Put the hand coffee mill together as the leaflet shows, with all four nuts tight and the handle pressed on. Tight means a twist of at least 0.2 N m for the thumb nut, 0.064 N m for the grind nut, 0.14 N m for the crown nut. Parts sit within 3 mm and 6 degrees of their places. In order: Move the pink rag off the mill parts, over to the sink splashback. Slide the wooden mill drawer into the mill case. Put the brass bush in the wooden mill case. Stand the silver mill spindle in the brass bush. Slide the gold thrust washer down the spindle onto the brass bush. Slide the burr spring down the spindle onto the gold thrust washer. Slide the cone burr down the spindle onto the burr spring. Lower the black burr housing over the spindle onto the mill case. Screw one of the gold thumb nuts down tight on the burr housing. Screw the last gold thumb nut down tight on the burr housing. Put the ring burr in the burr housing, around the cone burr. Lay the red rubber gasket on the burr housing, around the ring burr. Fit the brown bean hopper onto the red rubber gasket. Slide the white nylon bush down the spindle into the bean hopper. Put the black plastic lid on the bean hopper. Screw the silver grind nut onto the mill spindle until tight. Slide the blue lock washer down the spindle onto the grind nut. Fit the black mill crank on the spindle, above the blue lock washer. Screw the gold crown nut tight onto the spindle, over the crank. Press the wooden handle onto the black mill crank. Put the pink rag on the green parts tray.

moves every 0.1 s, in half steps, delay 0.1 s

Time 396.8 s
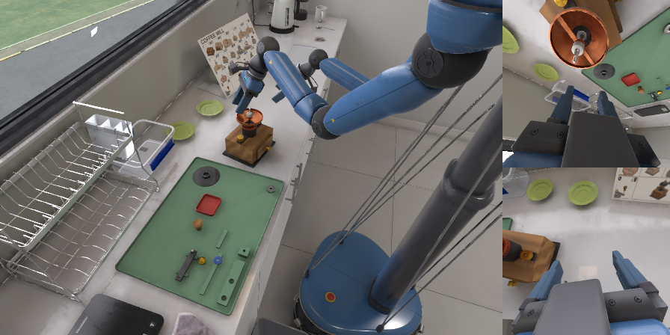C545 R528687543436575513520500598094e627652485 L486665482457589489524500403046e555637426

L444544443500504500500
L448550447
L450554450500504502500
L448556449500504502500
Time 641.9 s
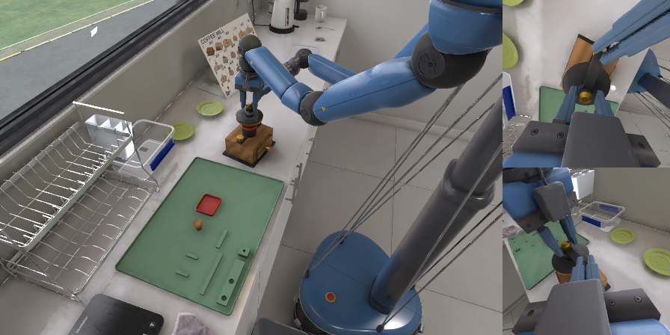C545 R506668512421541453449500586007e616648492 L499671495500600501595500470036e547628432

R502500498500502500500 L498476498
R504500497500506500500 L495474493500502500503
R508500497500510500500 L476480469500504498500
R508500497500512500500 L454490444500506500506
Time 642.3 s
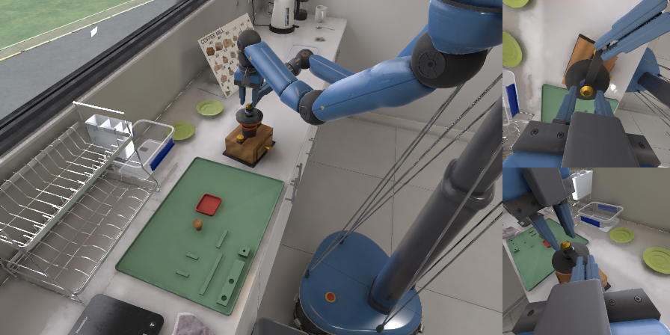C545 R507668512420540456452500588007e618649491 L498666494500600501595500469036e546627432

R507500495500512500500 L446500431500508500500
R507498495500512500500 L444506427500510500500
R506498497500510500500 L445510425500508500500
R504500498500508500500 L449514421500508500504
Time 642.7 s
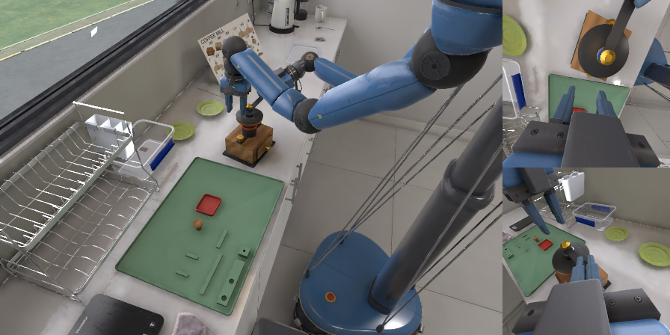C545 R508668511416541463460500592007e622651487 L486667478500600501593500463042e542630425

L453518420498508500500
R502500498500500500514 L460520419498506500500
R500498500500500500511 L466526415500506500500
L470528414500506502500
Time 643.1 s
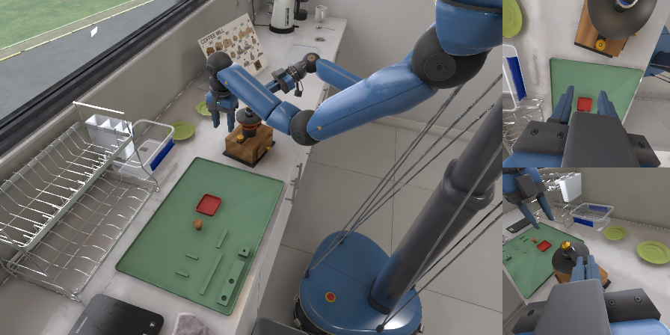C545 R509668511415540465462500593007e624652486 L475672458501600501590500457046e539634414

L472530414500506502500
L474530414500506500500
L476530415500504500500
R502500500 L476532415498504500500
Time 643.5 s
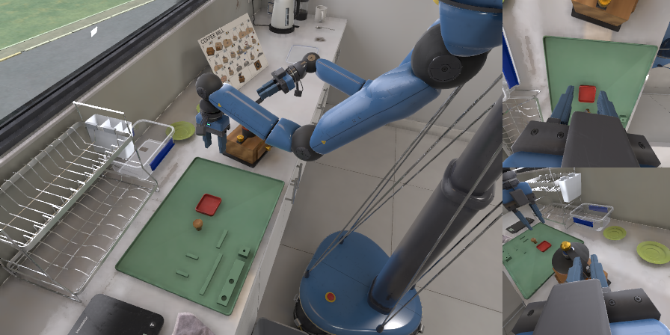C545 R509668511415540465462500593018e624651486 L470678441501600501589500454046e539638406

R506498501 L474532416498506500500
R510496501 L474532416500506500500
R517492506 L474532414500504502500
R521490509498500500503 L474530412500504502500
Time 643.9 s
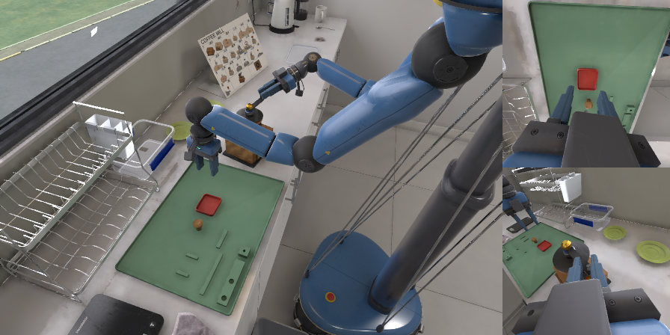C545 R511667512415540465462500593018e625652485 L464686420500600501587500450046e539640396

R521492509490502497500 L474530414500506500500
R517496506480504496495 L476532418
R512504503472506495500 L478538433498504502500
R508508503468506494490 L484542448
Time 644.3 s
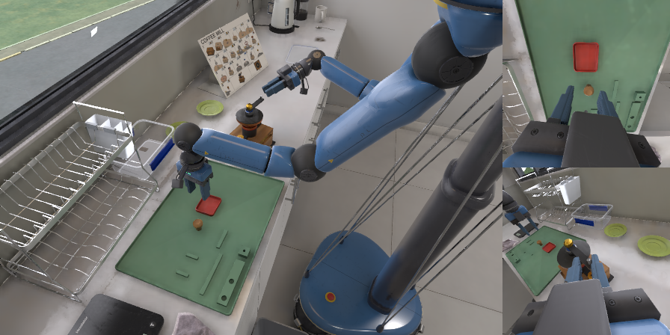C545 R514666513415539463465511593021e626652486 L459692404501600501585500448046e537640390

R506508503466506496500 L490546463
R506508503466508496500 L495548475
R508508503466508494500 L498548482
R508506501466506494497 L500546486500502500500
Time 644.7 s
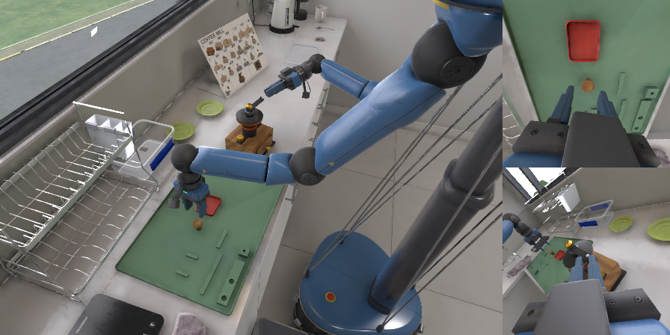C545 R516668514415532459471535589011e627652486 L457703397500600500585500447046e537640387

R506506501466506494504 L499540490
R506508503468508494507 L499528494
R506508503468508494500 L498514496
R508508503466506494495
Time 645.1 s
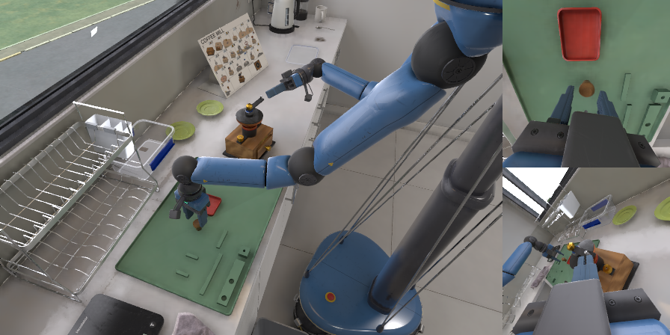C545 R517670514414525456478560577003e627652487 L457711395501600500584500446046e535639386

R506506501466506496500
R504506500466508496500
R502508500466508494500
R500508500468506494500
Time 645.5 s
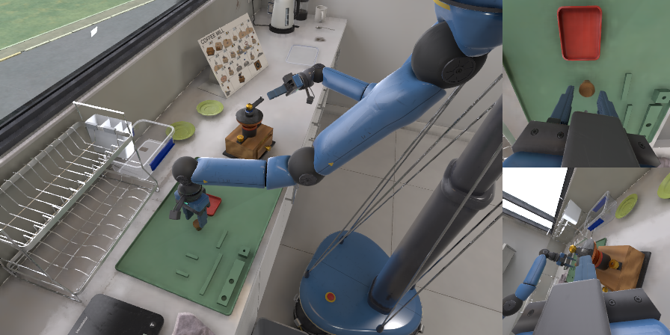C545 R518672514412518455484577562000e628652487 L457711395500600500584500446046e535639386

R498508500468506494500
R496508500466506494500
R496508500466508494500
R496508500466508494500
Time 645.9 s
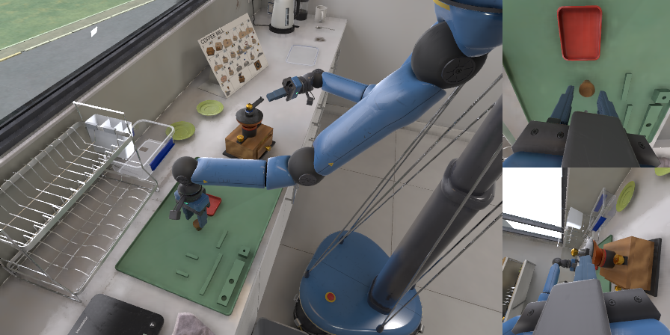C545 R517674514411511456490591541000e628652487 L457711395500600500584500446046e535639386

R498510498468506494500
R496510500468506496500
R496510500466508496500
R498508500468508494500
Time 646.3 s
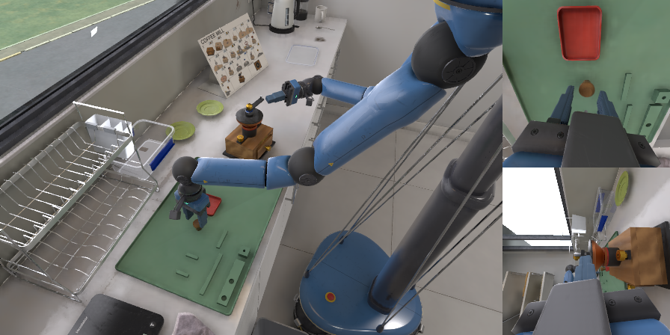C545 R517676514409503459496598517000e627652487 L457711395500600500584500446046e535639386

R500508500474506495500
R500506500482504498500
R500502500490502499500
hold
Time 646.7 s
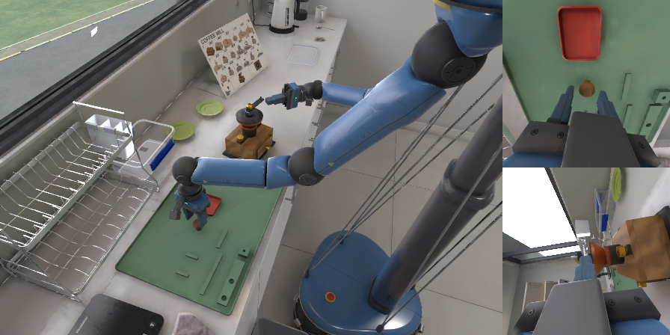C545 R516677514407499462499600500000e628652486 L457711395500600500584500446046e535639386

R500500500
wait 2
L500502500
L502508500
L502514500
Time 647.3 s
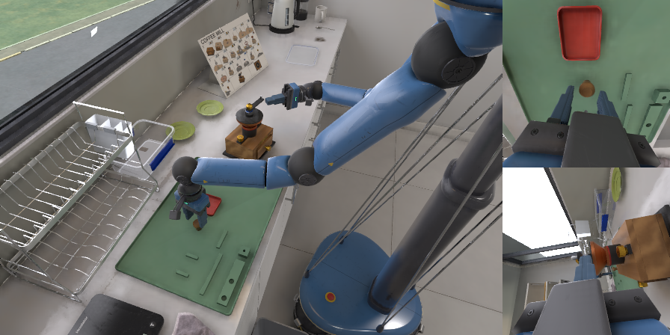C545 R516678514407499463500600500000e628652486 L457711395500600500584500446046e535639386

L502518498
L500518498
L502518498
L502514500
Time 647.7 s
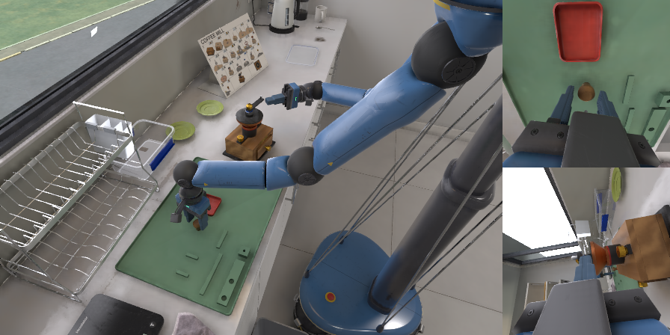C545 R516678514407500463500600500000e628652486 L457715395501600500584500446046e535639386

L502508500
L500504500
hold
hold
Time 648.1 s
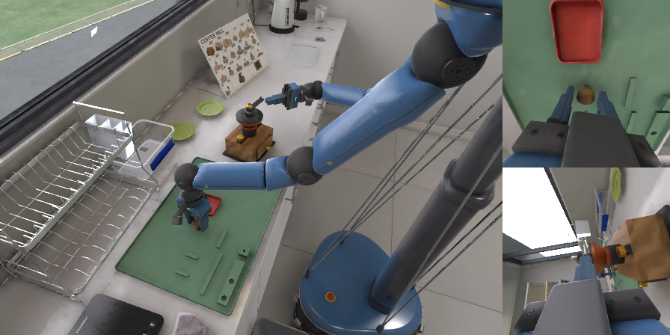C545 R516678514407500463500600500000e628652486 L457717395501600500584500446046e534639386

hold
L502498500500500500460
L502498500500500500460
L500500500500500500460
L500500500
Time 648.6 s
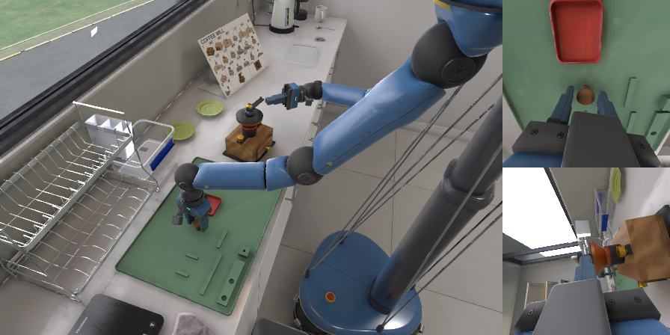C545 R516678514407500463500600500000e628652486 L458717395500600500584500446046e535639386

hold
L500500500500500500467
hold
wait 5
L500492500
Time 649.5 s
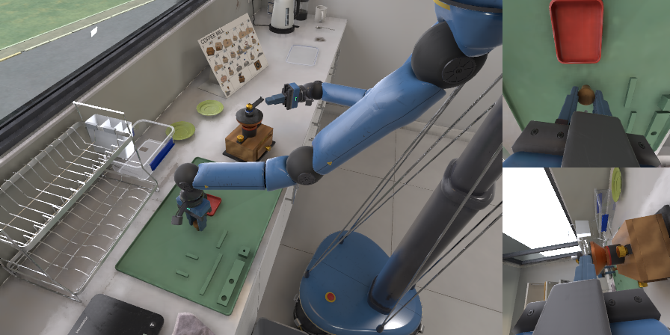C545 R516678514407499463500600500000e628652486 L458717395501600500584500446030e534639386

L500484500
L500474500
L502466502
L505458511
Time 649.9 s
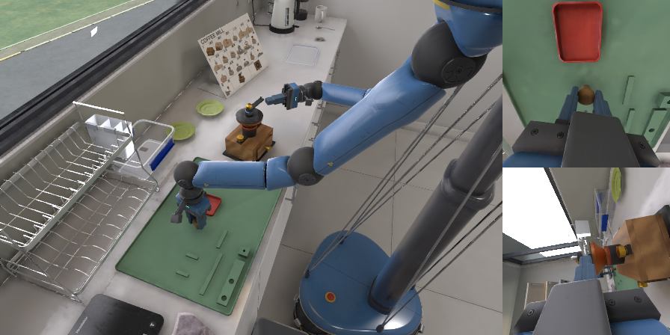C545 R516678514407500463500600500000e628652486 L457714395500600500584500446030e535639386

L507454523
L511450544
L512448564
L513448572
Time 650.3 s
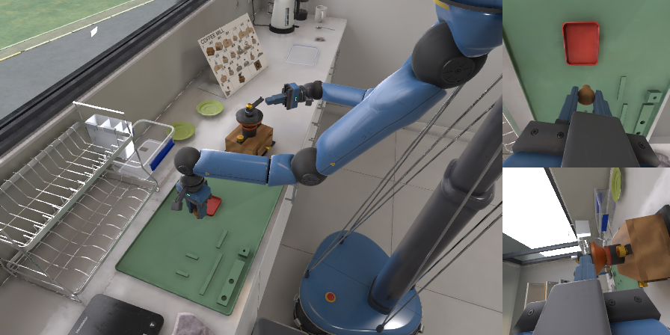C545 R516678514407499463500600500000e628652486 L459702402500600500584500446030e538641389

L513448572
R498500500 L513448572
R496500498 L512446570
R494500497 L515448572
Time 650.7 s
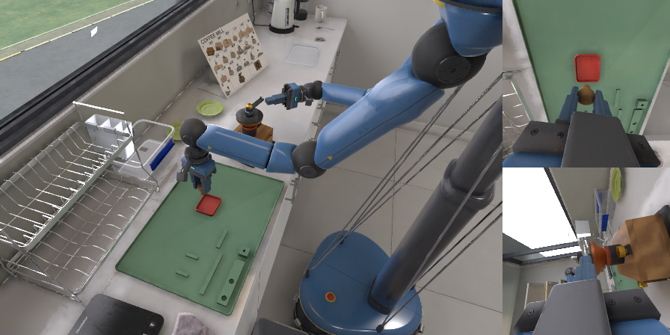C545 R516678514407499463500600500000e627652486 L462692416500600500584500446030e538640394

R492502497 L521452577
R489502495 L523456579
R487500494 L525462580
R485498494 L524466582
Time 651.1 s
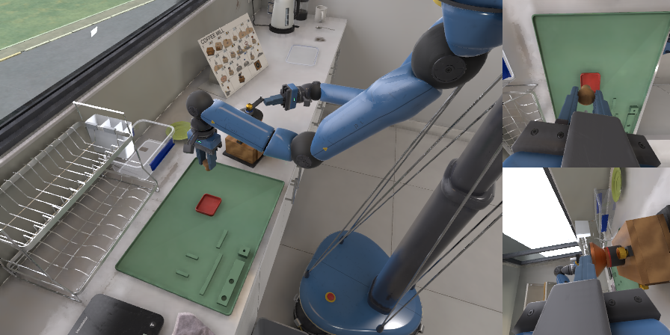C545 R514678513407499463500600500000e626652487 L466682433500600500584500446030e538638402

R485498492 L522468581
R487498492 L522472581
R487500492 L524474582
R485500492 L526474582
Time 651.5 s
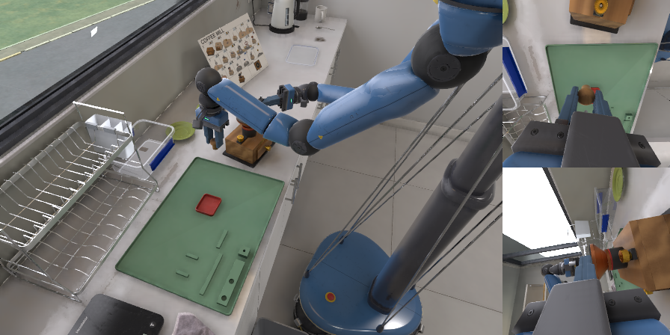C545 R511678512407499463500600500000e624651487 L471675451500600500584500446030e537635410

R485500494 L528474584
R488498497 L528474584
R494496497 L528474582
R498494498 L528474584
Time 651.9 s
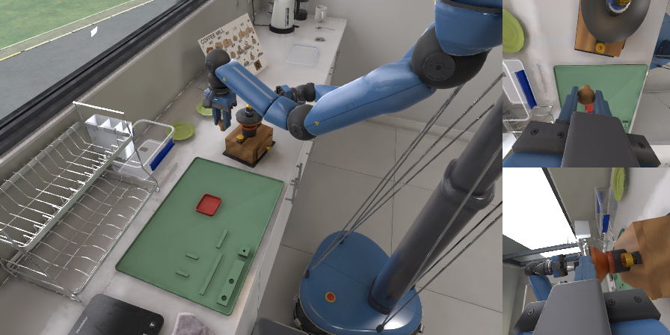C545 R508678511407499463500600500000e622651488 L476669469500600500584500446030e537630420

R502494500 L530474584
R502496500 L535476581
R502496498 L543478578
R500496498 L551482575
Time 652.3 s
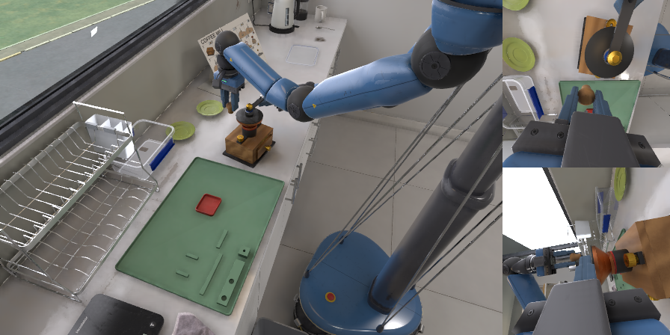C545 R508677511407500463500600500000e623651488 L483664487500600500584500446030e537622431

R500496500 L560486572
L567492563
L572496555
L569498547
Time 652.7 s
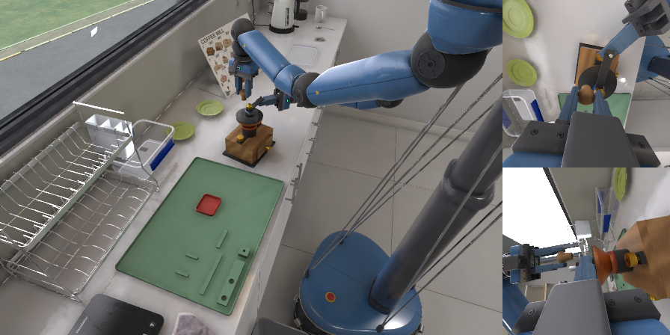C545 R508677511407500463500600500000e623651487 L496661503500600500584500446030e542618440

L560500539
L542504523
L523504509
L512506501
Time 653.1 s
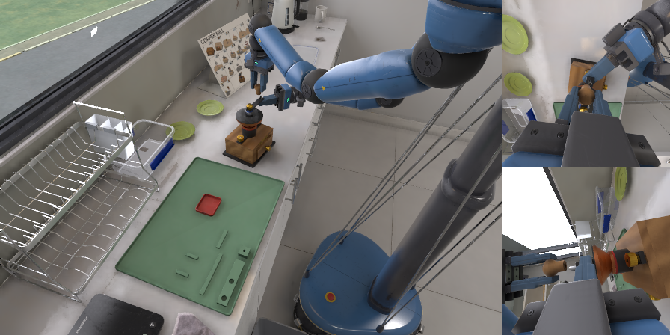C545 R508676511407499463500600500000e623651487 L508662511500600500584500446030e549618444

L508504501
hold
hold
hold
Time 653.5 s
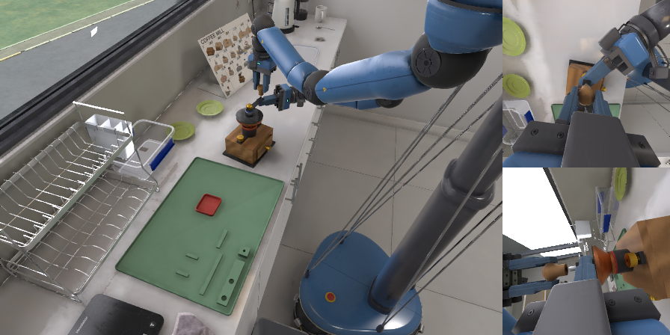C545 R507676510407500463500600500000e623651487 L510662512500600500584500446030e550619444

L500502500
L500502498
L502502498
L502502498
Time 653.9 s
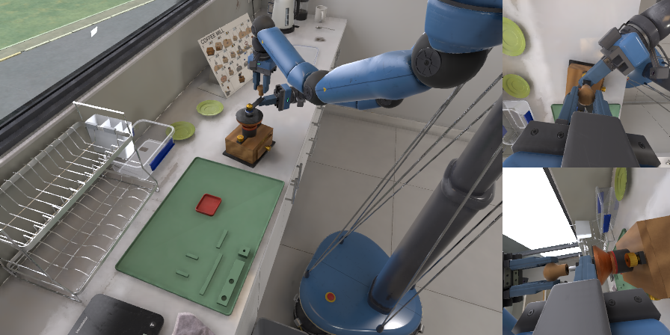C545 R508676511407500463500600500000e623651487 L510663512500600500584500446030e550619444

hold
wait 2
L500502498
hold
L498502498
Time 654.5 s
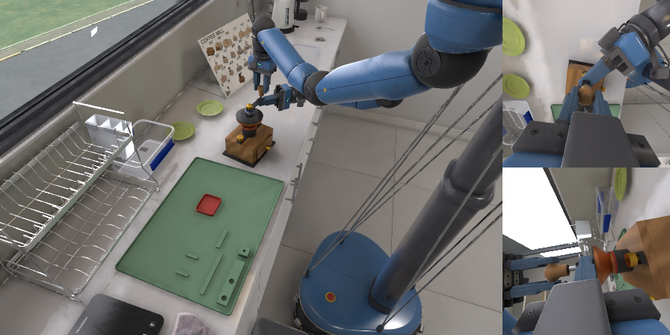C545 R508676511407500463500600500000e623651487 L511663512500600500584500446030e550619443

L498502500
L500504500
hold
L500504498
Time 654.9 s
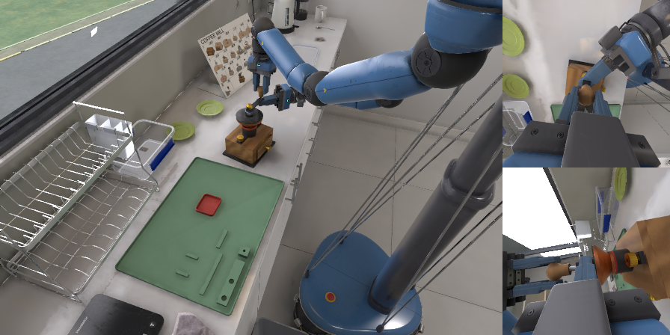C545 R508676510407500463500600500000e623651487 L510664512501600500584500446030e550619443

L500504498
L500506498
hold
hold
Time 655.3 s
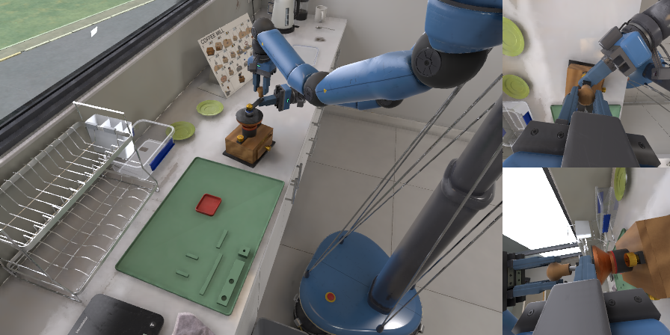C545 R508677510407500463500600500000e623651487 L510665512501600501584500446030e550619443

hold
R502496500
hold
L502504498
L502502498
hold
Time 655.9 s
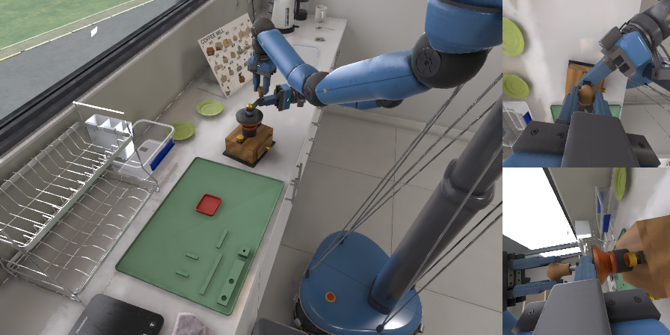C545 R508677510407500462500600500000e623651487 L510664512501600501584500446030e550620443

hold
L500500500
hold
hold
hold
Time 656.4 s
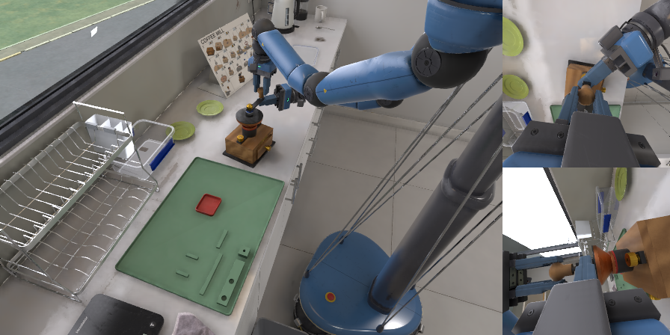C545 R508676511407499463500600500000e623651487 L511665512501600500584500446030e550620443

R500500500
L500502500
hold
L500504500
L500504500
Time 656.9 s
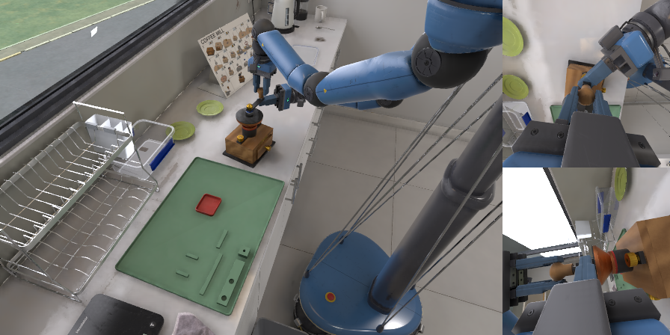C545 R508676511407499463500600500000e623651487 L510665512500600500584500446030e550620443

L500504500
R500498498 L502504500
L502504500
L500504500
